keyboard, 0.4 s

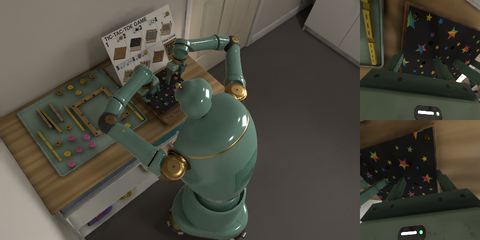R 36 1324 1078, -15 98 -16, 69 22 69, 77. L -74 1323 969, 17 97 17, 69 -23 69, 77. Base. Camera 1386, 5 85 53, 100 -5 0

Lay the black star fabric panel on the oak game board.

R> f5 x2 L> f5 s1 x2
